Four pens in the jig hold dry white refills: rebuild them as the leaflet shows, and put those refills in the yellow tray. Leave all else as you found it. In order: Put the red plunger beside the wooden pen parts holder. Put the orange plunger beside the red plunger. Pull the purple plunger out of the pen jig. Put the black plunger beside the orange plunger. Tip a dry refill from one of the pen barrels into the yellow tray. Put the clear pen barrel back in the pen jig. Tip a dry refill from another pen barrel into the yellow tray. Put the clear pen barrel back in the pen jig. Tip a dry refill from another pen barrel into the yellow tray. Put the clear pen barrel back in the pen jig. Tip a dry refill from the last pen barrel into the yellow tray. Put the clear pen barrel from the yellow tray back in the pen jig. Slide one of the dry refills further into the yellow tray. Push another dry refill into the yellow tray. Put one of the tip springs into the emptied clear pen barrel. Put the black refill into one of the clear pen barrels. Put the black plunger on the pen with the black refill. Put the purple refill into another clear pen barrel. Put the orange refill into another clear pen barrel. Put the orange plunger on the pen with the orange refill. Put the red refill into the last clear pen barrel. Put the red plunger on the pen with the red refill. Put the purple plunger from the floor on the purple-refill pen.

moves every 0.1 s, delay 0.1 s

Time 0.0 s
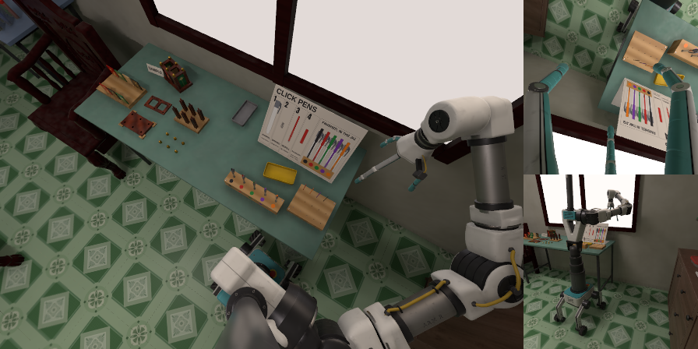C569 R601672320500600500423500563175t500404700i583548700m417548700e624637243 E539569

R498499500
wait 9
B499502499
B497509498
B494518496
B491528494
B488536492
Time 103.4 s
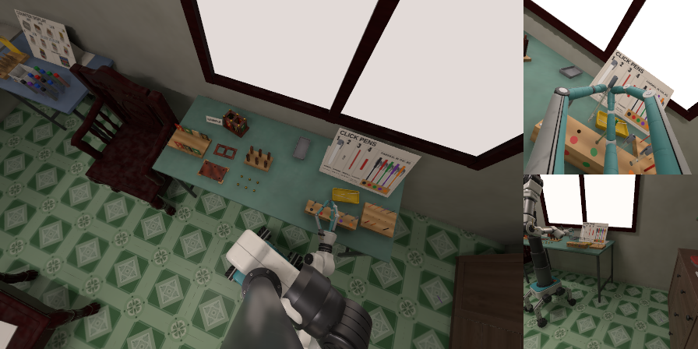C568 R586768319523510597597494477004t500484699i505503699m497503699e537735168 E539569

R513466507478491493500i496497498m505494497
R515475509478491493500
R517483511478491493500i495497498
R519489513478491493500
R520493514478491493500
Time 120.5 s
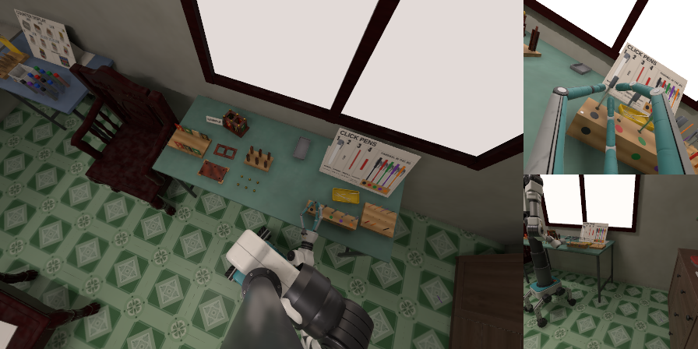C569 R573793323528500596596500472023t500482699i516509699m485509699e548741178 E539569

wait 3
R501500500
R502500500t500502500i498499500m502499500
R502500500t500504500i496498500m504498500
Rm504498500
Rt500500501i496498500m504498500
Rt500499500i496498500m504498500
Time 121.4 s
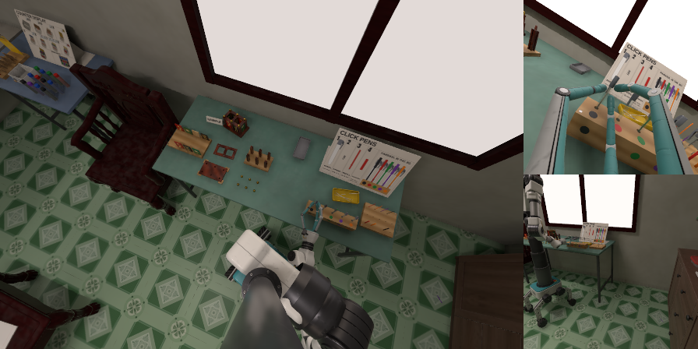C569 R573794323528500596596500472016t500484699i512507699m489507699e549741178 E539569

Rm504498500
Ri496498500m504498500
Ri497498500m504497500
Ri496498500m504497500
Ri496497500m504497500
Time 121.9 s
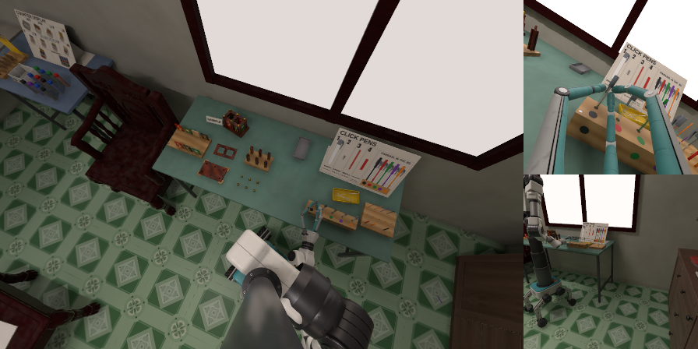C569 R574794323528500596596500472008t500483700i507504699m494504700e549741178 E539569

R498498501i496497500m500499500
R498492501t500503499i497498498m503498498
R498484501t500507498i494497497m508496496
R499477500t500506498
R499473500
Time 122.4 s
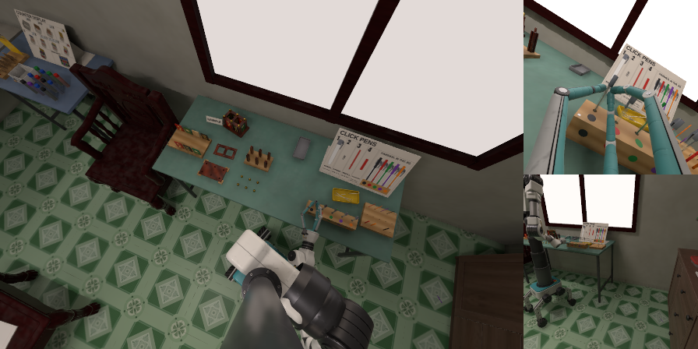C569 R573791323528500596596500472005t500484699i505503699m496503699e548741177 E539569

R499475500
R499479501
hold
R499494501
hold
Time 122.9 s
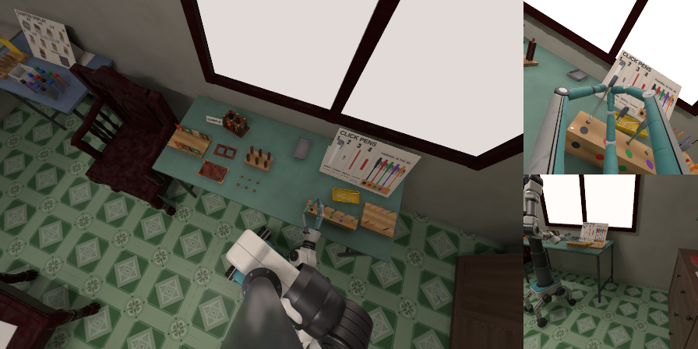C569 R573782323528500596596500472005t500484699i505503699m496503699e543739173 E539569

hold
hold
R499487500499499499500
R500473500498497499500
R502456501495493496500
